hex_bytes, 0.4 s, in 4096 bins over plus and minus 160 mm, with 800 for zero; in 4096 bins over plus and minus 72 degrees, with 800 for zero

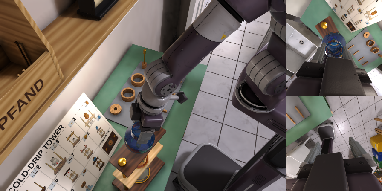R 448 625 938, 0 100 0, 67 0 74, 94. L 1 579 324, -20 98 -3, -19 -1 98, 56. Base. Camera 959, 1 79 61, 100 -1 0

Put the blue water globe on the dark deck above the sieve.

80080080080080080000081380186C8057B18007ED800800800
